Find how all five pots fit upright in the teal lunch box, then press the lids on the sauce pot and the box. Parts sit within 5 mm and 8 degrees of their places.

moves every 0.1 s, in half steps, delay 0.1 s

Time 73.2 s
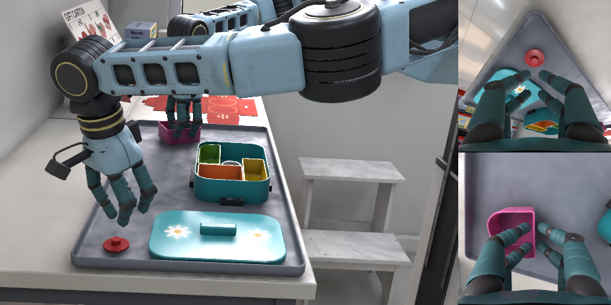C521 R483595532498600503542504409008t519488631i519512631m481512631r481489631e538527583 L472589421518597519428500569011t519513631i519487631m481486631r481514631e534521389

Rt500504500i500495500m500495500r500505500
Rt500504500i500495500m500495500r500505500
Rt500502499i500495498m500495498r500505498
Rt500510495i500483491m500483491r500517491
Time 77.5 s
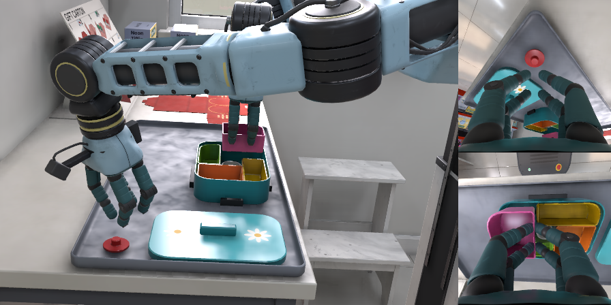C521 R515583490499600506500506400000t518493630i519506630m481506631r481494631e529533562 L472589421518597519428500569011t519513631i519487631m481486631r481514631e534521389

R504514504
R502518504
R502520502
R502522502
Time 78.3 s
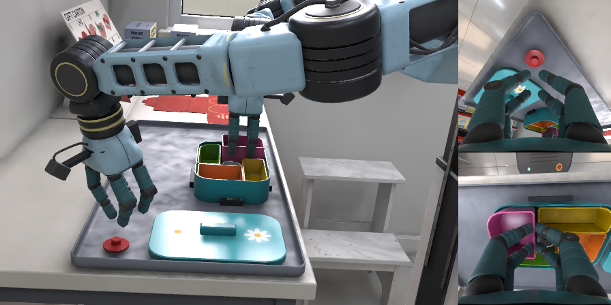C521 R515589490499600505501505400000t518493630i519506630m481506631r481494631e530535563 L472589421518597519428500569011t519513631i519487631m481486631r481514631e534521389

R502510502
hold
hold
Ri500474483
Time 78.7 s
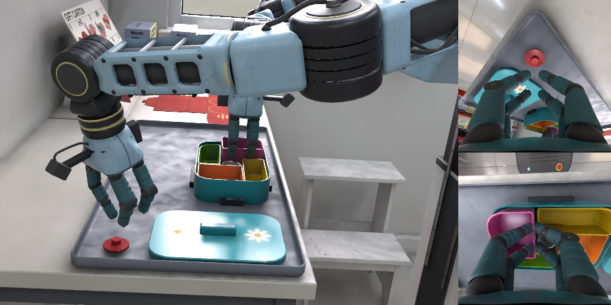C521 R515590490500600505501505400000t518492630i519505630m481506630r481494631e531535563 L472589421518597519428500569011t519513631i519487631m481486631r481514631e534521389

hold
L502498500
R502506502500500502500
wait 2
R502504502
R502500500
R502496500
R502494500
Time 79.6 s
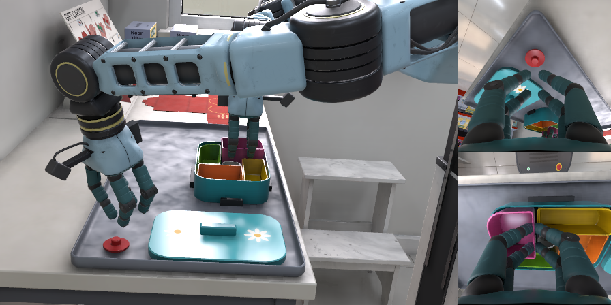C521 R515590490499600505501505400000t518492630i519505630m481506630r481494631e531535563 L472589421518597519428500569011t519513631i519487631m481486631r481514631e534521389

hold
R502494502
hold
Rt500517491i500474483m500471480r500530479
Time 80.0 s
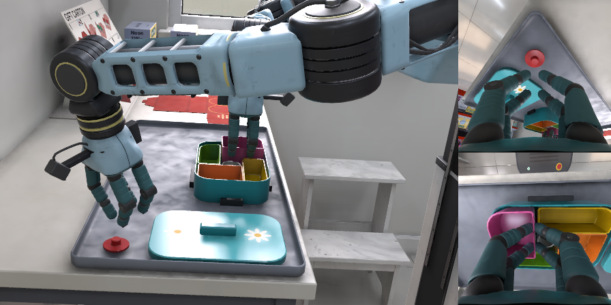C521 R515589490499600505501505400000t518492630i519505630m481506630r481494631e531535563 L472589421518597519428500569011t519513631i519487631m481486631r481514631e534521389

hold
Rt500502498i500493496m500490495r500511495
Rt500492498i500505499m500499499r500500499
Rt500493497
Rt500493497i500505499r500501499
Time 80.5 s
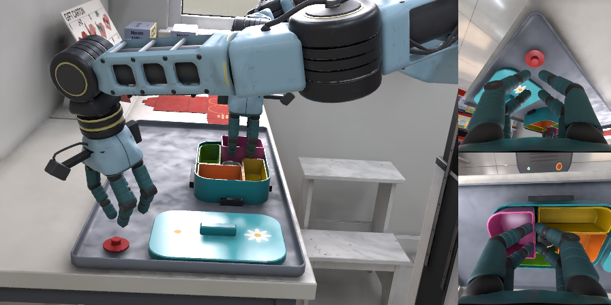C521 R515589491499600505501505400000t518490629i519506630m481507631r481493631e531535563 L472589421518597519428500569011t519513631i519487631m481486631r481514631e534521389

Rt500489500i500507500
Rt500493502i500509501m500498499
Rt500496503i500510502
hold
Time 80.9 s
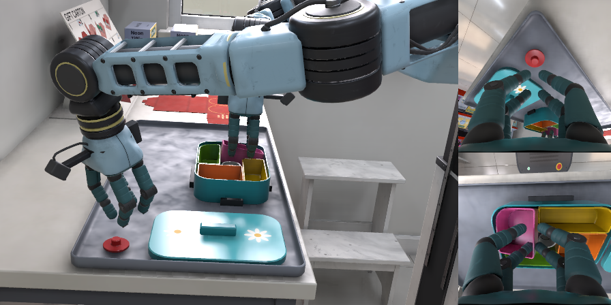C521 R515589490499600505501505400018t518479628i519513629m481508631r481491631e531535563 L472589421518597519428500569011t519513631i519487631m481486631r481514631e534521389

hold
hold
R502500500
R502502500
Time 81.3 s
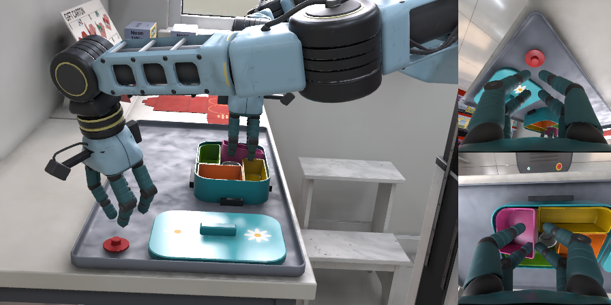C521 R515589491499600505501505400025t518479630i519520631m481508631r481491631e531535563 L472589421518597519428500569011t519513631i519487631m481486631r481514631e534521389

R502504500
R502504500
R502506500
R502506500
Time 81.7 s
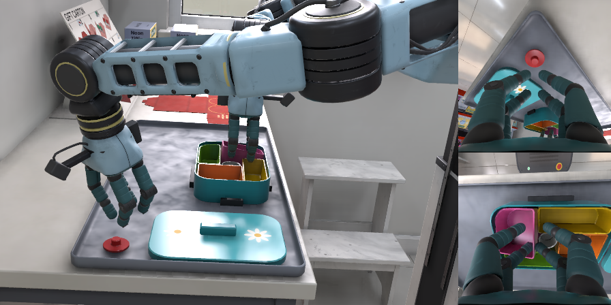C521 R515590490499600505501505400025t518479630i519520631m481508630r481491631e531535563 L472589421518597519428500569011t519513631i519487631m481486631r481514631e534521389

R502506500
R502506500
R502506500500498500500
R502506500
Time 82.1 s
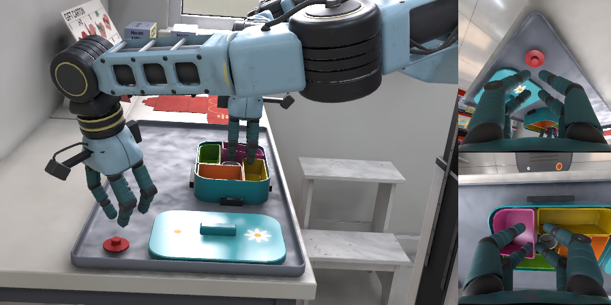C521 R515591490499600505501505400025t518479630i519520631m481508630r481491631e531536563 L472589421518597519428500569011t519513631i519487631m481486631r481514631e534521389

R502504498e496494498
R502504498
hold
hold
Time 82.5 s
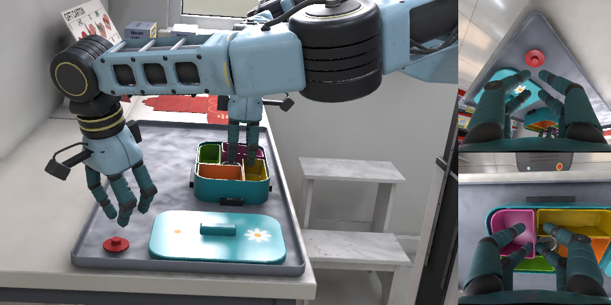C521 R515592490499600505502505400025t518479630i519520631m481508630r481491631e530535562 L472589421518597519428500569011t519513631i519487631m481486631r481514631e534521389

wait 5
Rm500499499r500501499
Rm500499500r500499500
Rt500502500i500499500m500501500
Rt500505500
hold
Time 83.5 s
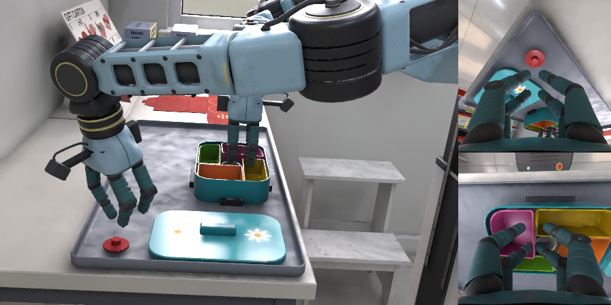C521 R515592490499600505502505400025t518479630i519520631m481508631r481490631e530535562 L472589421518597519428500569011t519513631i519487631m481486631r481514631e534521389

Ri500499500
hold
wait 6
Rm500491496r500509496
hold
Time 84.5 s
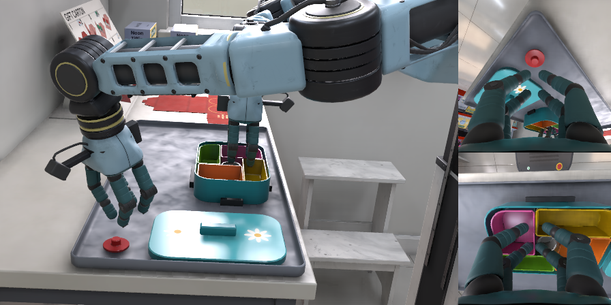C521 R515592490499600505502505400019t518484630i519519631m481509631r481490631e530535562 L472589421518597519428500569011t519513631i519487631m481486631r481514631e534521389

Rm500491495r500510495
Rm500489495r500511495
hold
Rm500489495
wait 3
R504498502
R506498504
hold
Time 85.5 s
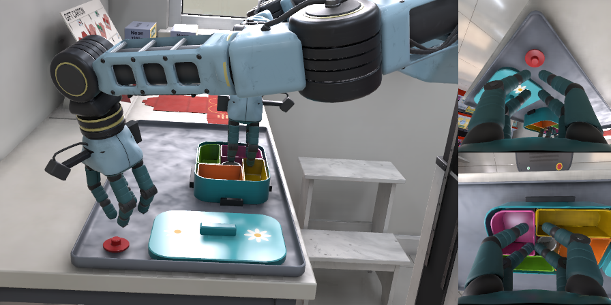C521 R515592490499600505502505400019t518484630i519519631m481507629r481492630e530535562 L472589421518597519428500569011t519513631i519487631m481486631r481514631e534521389

R506500504
hold
hold
hold
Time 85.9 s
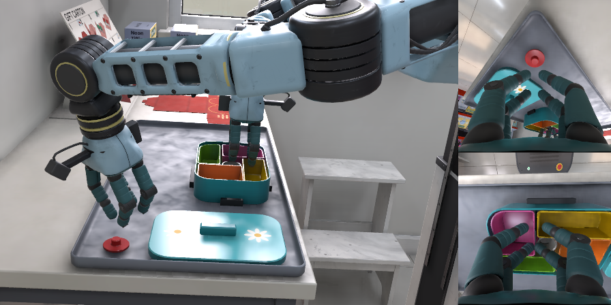C521 R516592490499600505502505400019t518484630i519519631m481507629r481492630e531535563 L472589421518597519428500569011t519513631i519487631m481486631r481514631e534521389

Rm500507501r500494500
Rm500506500r500495499
Rm500505499r500495499
Rm500506500r500494500
Rm500505501r500496501
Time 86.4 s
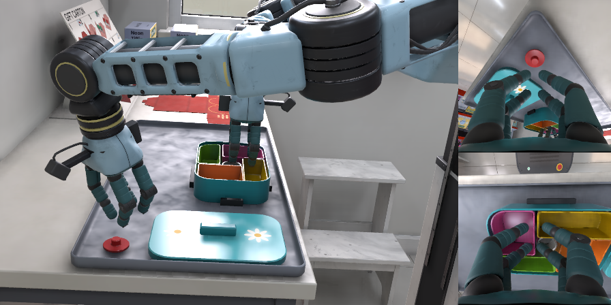C521 R516592490499600505502505400019t518484630i519519631m481511630r481488629e531535563 L472589421518597519428500569011t519513631i519487631m481486631r481514631e534521389

hold
Rm500501501r500499501
Rm500500501r500500501
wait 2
Lt500503501i500497501m500497501r500503501
Lt500515504i500485504m500485504r500515504
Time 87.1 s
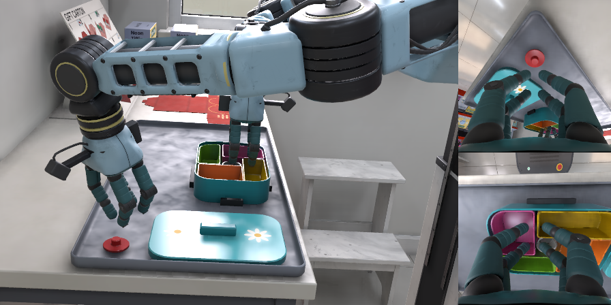C521 R516592490499600505502505400019t518484630i519519631m481515631r481484631e531535563 L472589421518597519428500569011t519513631i519487631m481486631r481514631e534521389

Lt500532504i500466504m500466504r500534504
Lt500543500i500454500m500455500r500544501
Lt500536497i500459496m500460496r500540497
Lt500524495i500474495m500474495
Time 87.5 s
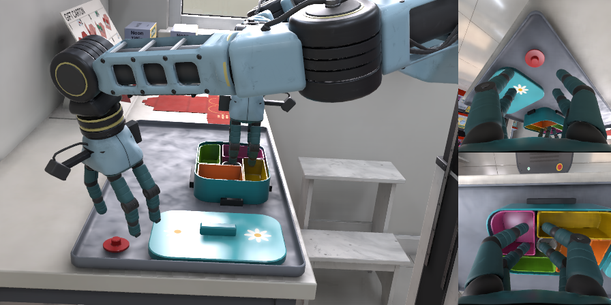C521 R516592490499600505502505400019t518484630i519519631m481515631r481484631e531535563 L472589421518597519428500569081t519549635i519452636m481453635r481547635e534521389

Lt500511497
hold
hold
R502488500 Lt500488500i500511500m500512500r500489500
R502474500 Lm500512500
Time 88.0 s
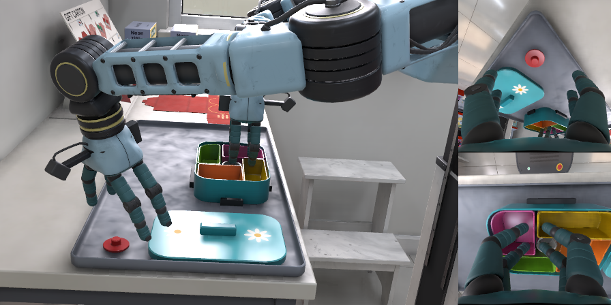C521 R516592490499600505502505400019t518484630i519519631m481515631r481484631e531535563 L472589421518597519428500569112t519566631i519435631m481435631r481565631e534521389

R502456502 L502498502498500502500t500488500i500511500m500511500
R502444510500496500500 Lt500489500i500510499m500510499r500491499
R499440530496488500500 L502500502498500502500t500488496i500510499m500511499r500490499
R498442554494476498500 L502500502498500502500t500488492i500510497m500511495r500490498
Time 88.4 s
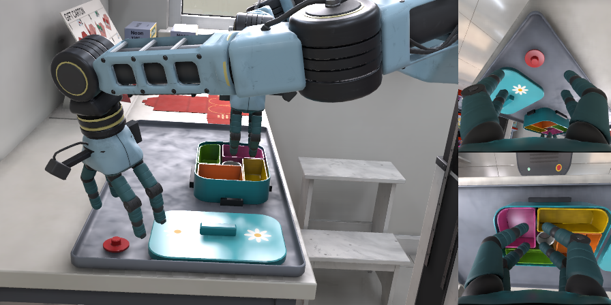C521 R516586490499600505502505400019t518484630i519519631m481515631r481484631e530533563 L471589421517597518428500569088t519551631i519447632m481448631r481553632e534521389

R495456574494468498500 L502502502498500504500t500485485i500511490m500513488r500489491
R495468586496464498500 L502500502496500504500t500485484i500515484m500517482r500486485
R493478590498462498500 L502500502t500488487i500515483m500514484r500484483
R493482592500462498500 L502500500498500502500t500491491i500512487m500511488r500487486
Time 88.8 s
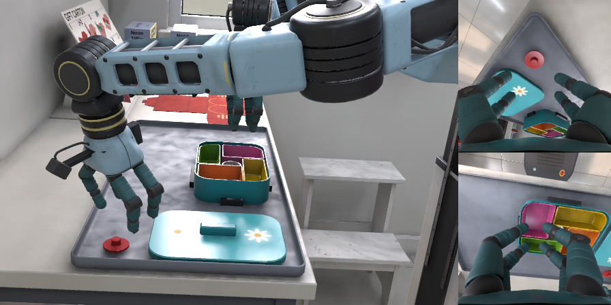C521 R514577502499600501519501402019t518484630i519519631m481515631r481484631e533528575 L471589421516597517428500569055t519533618i519461624m481463622r481539625e534521388

R493486590500462500500 L502500500498500502500t500493496i500509491m500508493r500491490
R491490592500462500500 L502502500498500504500t500498498i500509495m500507496r500492494
R493494592500464500500 L502500500498500504500t500497500i500503498m500503498r500494497
R493494592500464500500 L502500500498500504500i500503498m500503499r500497498
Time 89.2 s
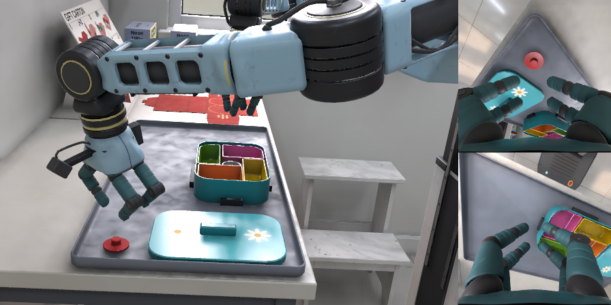C521 R513575518499600500542500409019t518484630i519519631m481515631r481484631e542522589 L471589421515598515428500569032t519523610i519475610m481476610r481526611e535521388

R493494590502464500500 L502500500t500499499m500501499
R493496588502464500500 L502500500498500502500t500498498i500505498m500504498r500496498
R493496580502468500500 L502502500498500502500t500499500i500502500m500501500r500499500
R494498572500472500500 L502502500496500502500
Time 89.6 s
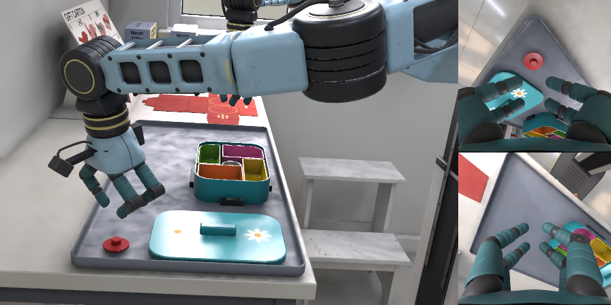C521 R511574534499600499561500421019t518484630i519519631m481515631r481484631e553517598 L471590421513598514428500569028t519521609i519478609m481478609r481522609e535521388

R494498558500478500500 Lt500500501
R496498544502484500500
R499498524
R502498510502496500500
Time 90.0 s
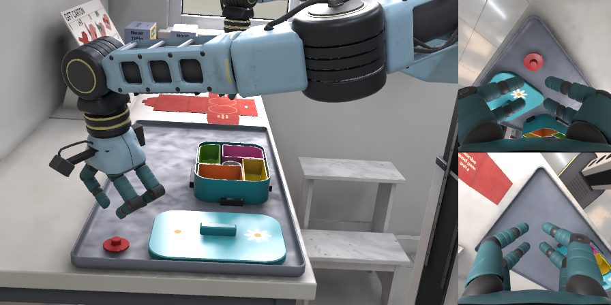C521 R510574545500600499572499430019t518484630i519519631m481515631r481484631e560513603 L471590421512598512428500569026t519521609i519479609m481479609r481521609e535521388

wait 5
R502500498
hold
hold
hold
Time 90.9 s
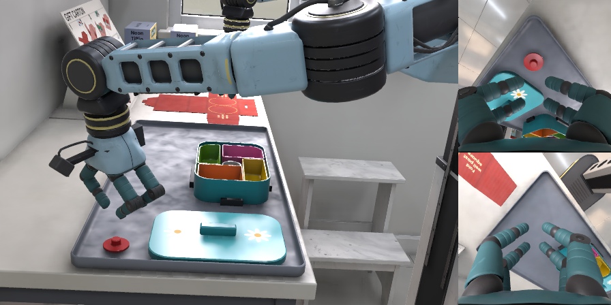C521 R510574546500600500573500432019t518484630i519519631m481515631r481484631e561513603 L471590421512598512428500569026t519521609i519479609m481479609r481521609e535521388

R502498498 L502502500t500499499i500502499m500502499r500499499
L502506500t500496498i500506497m500506497r500494497
L504512500t500498499i500502499m500502499r500498499
L504516500t500496498i500506497m500506497r500494497
L506522500t500499500i500501500m500501500r500499500
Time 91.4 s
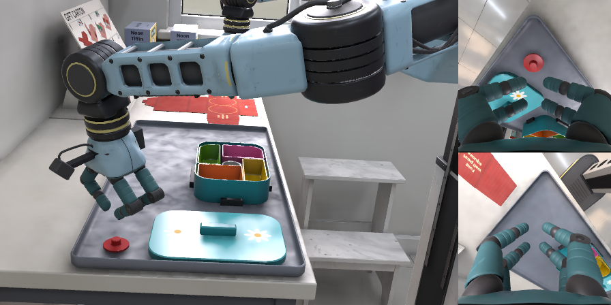C521 R509574546500600500573500432019t518484630i519519631m481515631r481484631e561513603 L471592421512598512428500569020t519518608i519482607m481482607r481518607e535522388

L506526500t500496499i500506498m500506498r500494498
L506528500t500500501i500500501m500500501r500500501
L504528500t500497499i500505499m500505499r500495499
L504526500500500502500t500501502i500497503m500497503r500502503
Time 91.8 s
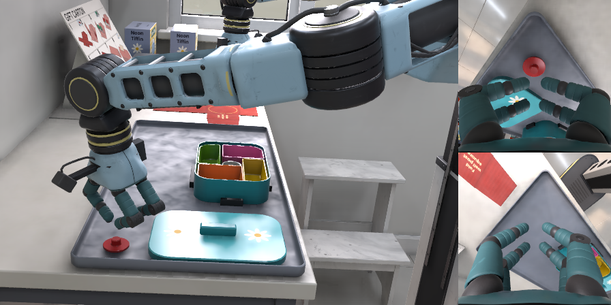C521 R509574546500600500573500432019t518484630i519519631m481515631r481484631e561513603 L472596422513598512428500569014t519516608i519486607m481486607r481515606e535523389

L504524500
L504518500
L504512500r500502501
L504506500
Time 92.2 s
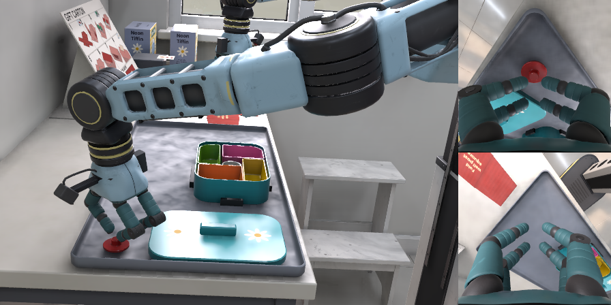C521 R509574546500600500573500432019t518484630i519519631m481515631r481484631e561513603 L472601422512599512428500569016t519516609i519484609m481483609r481516609e535525390

hold
L502500500
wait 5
L502500500
L502502500
hold
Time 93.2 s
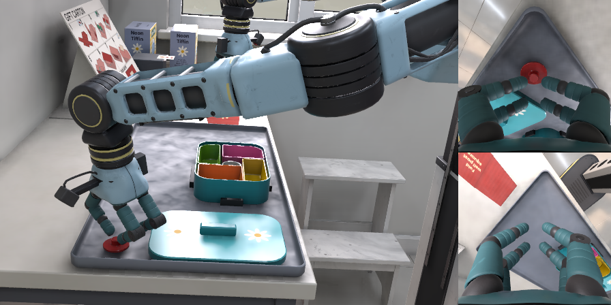C521 R509574546500600500573500432019t518484630i519519631m481515631r481484631e561513603 L472601422512599512428500569017t519516609i519483609m481483609r481517609e535526390

L500504498
L500506498
L500506498
L502504500
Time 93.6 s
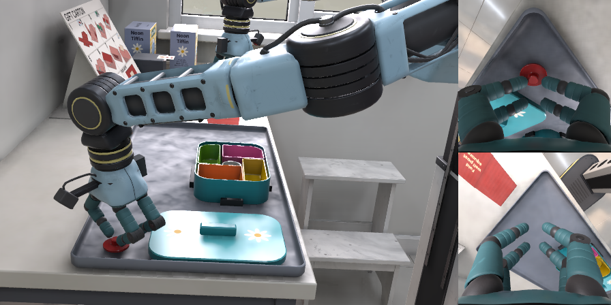C521 R509574546500600500573500432019t518484630i519519631m481515631r481484631e561513603 L471602422512599512428500569017t519516609i519483609m481483609r481517609e535526391

L502504500
hold
Lt500501500
hold
